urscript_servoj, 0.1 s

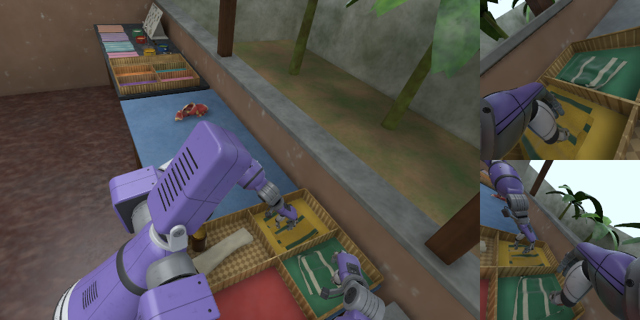R joints 109 70 -68 104 104 -48 -19, 557 -214 242, 21 23 -95, 64 71 31, 40, tips 15 20 124, 21 74 125, 4 75 125, -13 75 121. L joints 127 35 -115 98 62 -41 53, 590 66 80, 0 0 -100, -89 45 0, 27, tips 15 -25 124, 21 -67 125, 4 -69 125, -13 -67 121. Torso joints 374. Base. Camera 30 -397 1025, 40 64 -66, 89 -44 11
servoj([1.8974, 1.2134, -1.1898, 1.8191, 1.8184, -0.8432, -0.3265]) # right
rq_move(150) # right
set_thumb([0.015, 0.020, 0.124]) # right
set_index([0.021, 0.074, 0.125]) # right
set_middle([0.004, 0.075, 0.125]) # right
set_ring([-0.013, 0.075, 0.121]) # right
servoj([2.2252, 0.6042, -1.9996, 1.7028, 1.0868, -0.7214, 0.9256]) # left
rq_move(182) # left
set_thumb([0.015, -0.025, 0.124]) # left
set_index([0.021, -0.067, 0.125]) # left
set_middle([0.004, -0.069, 0.125]) # left
set_ring([-0.013, -0.067, 0.121]) # left
set_torso([0.374])
set_base([0.000, 0.000, 0.0000])

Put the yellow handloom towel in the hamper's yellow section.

servoj([1.8943, 1.2135, -1.1913, 1.8190, 1.8182, -0.8402, -0.3280]) # right
rq_move(149) # right
set_ring([-0.013, 0.074, 0.121]) # right
servoj([2.2147, 0.5629, -2.0088, 1.7034, 1.0354, -0.8064, 1.0944]) # left
rq_move(200) # left
set_thumb([0.016, -0.034, 0.122]) # left
set_index([0.021, -0.062, 0.124]) # left
set_middle([0.004, -0.067, 0.124]) # left
set_ring([-0.013, -0.063, 0.121]) # left
set_torso([0.375])
